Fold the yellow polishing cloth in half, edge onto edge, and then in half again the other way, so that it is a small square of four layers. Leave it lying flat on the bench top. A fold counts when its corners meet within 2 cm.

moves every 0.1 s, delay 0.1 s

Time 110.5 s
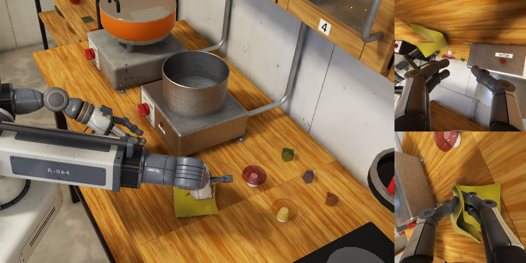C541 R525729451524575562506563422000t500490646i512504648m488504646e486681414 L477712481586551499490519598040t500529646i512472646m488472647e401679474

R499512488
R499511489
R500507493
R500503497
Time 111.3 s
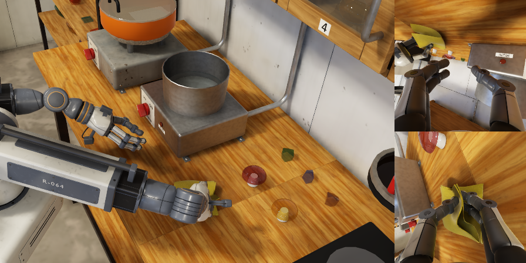C541 R525735445525571566506567426000t500490646i512504648m488504646e486686409 L477712481586551499490519598040t500529646i512472646m488472647e401679474

hold
L498498500
hold
hold
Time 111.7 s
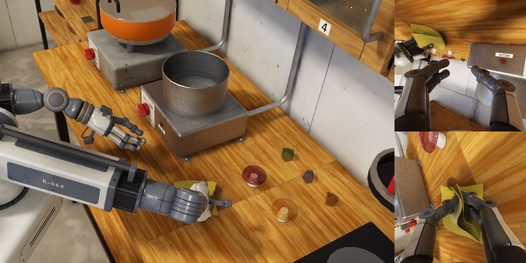C541 R525735445525571566506567426000t500490646i512504648m488504646e486686409 L477712481586551499490519598040t500529646i512472646m488472647e401678474

hold
R497498499500503500500
R495498497500506500500
R493499495500508500500
R493499495500507500500
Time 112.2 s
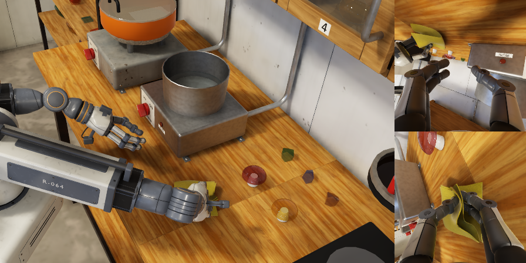C541 R524735444529571564501567426000t500490646i512504648m488504646e482686409 L477712481586551499490519598040t500529646i512472646m488472647e401678474

R495499497500505500500
hold
hold
hold
hold
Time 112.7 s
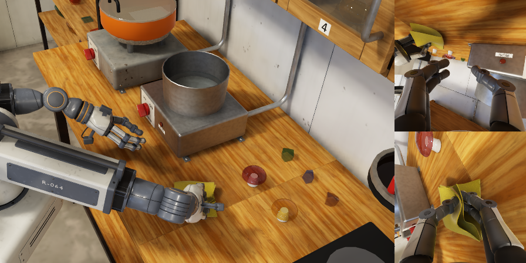C541 R523735444532571563497567426000t500490646i512504648m488504646e480686410 L477712481586551499490519598040t500529646i512472646m488472647e401678474

R499497499
R500496498t500511494i500493495m500495497
R500496497t500497498i500507498m500508499
R499496496t500488499i500517499m500516500
R499495493t500485500i500518500m500517501
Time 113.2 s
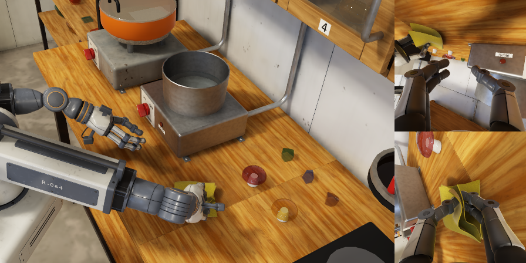C541 R523734442532571563497567426005t500488644i512509646m488510646e480685409 L477712481586551499490519598040t500529646i512472646m488472647e401678474

R499495490t500488501
R499496487t500495500i500506500m500506500
R499495484499500500500t500499500m500501500
R499488483494500500500
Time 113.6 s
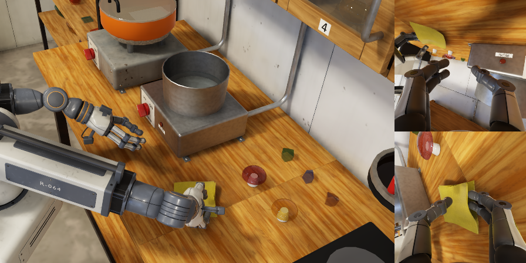C541 R523733437532571563497567425028t500477645i512522646m488522647e480684405 L477712481586551499490519598040t500529646i512472646m488472647e401678474

R498480483488499500500
R497472486485498501500
R497468488486498502500
R497465490488498502500
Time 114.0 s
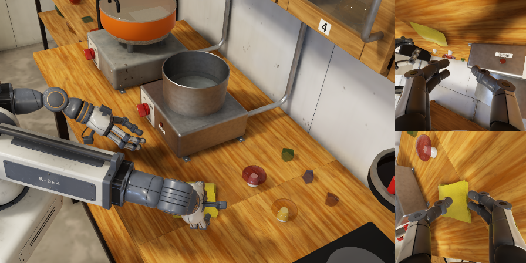C541 R522723431529582550498553415028t500477645i512522646m488522647e480672406 L477712481586551499490519598040t500529646i512472646m488472647e401678474

R496465491490499501500
R496465493491499501500
R496465494491499500500
R496464495492500500500
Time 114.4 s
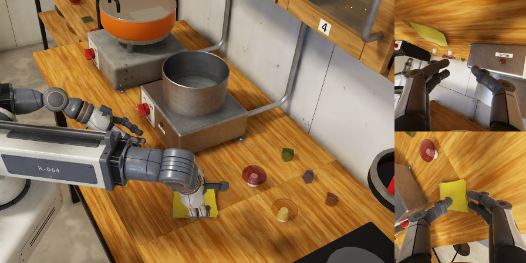C541 R521710428527588539498541409028t500477645i512522646m488522647e480658409 L477712481586551499490519598040t500529646i512472646m488472647e401679474

R495467496493500499500
R496478497
R498490499498500500500
hold
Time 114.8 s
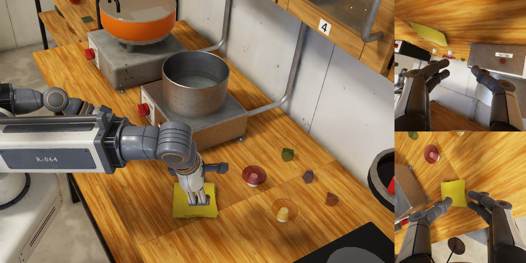C541 R520701426527590533498534406028t500477645i512522646m488522647e479651410 L477712481586551499490519598040t500529646i512472646m488472647e401679474

hold
hold
hold
hold
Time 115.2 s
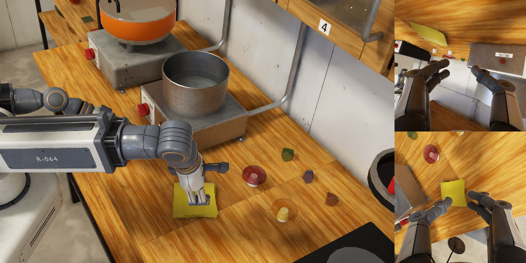C541 R520701426527591533498534406028t500477645i512522646m488522647e479651411 L477712481586551499490519598040t500529646i512472646m488472647e401678474

hold
hold
hold
hold
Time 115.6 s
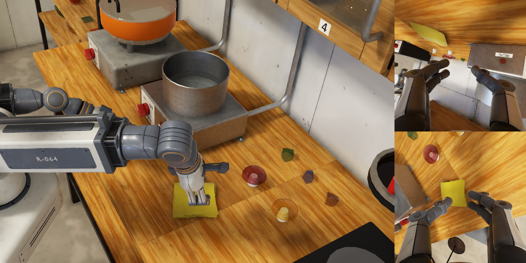C541 R520701426527591533498534406028t500477645i512522646m488522647e479651411 L477712481586551499490519598040t500529646i512472646m488472647e401678474

done
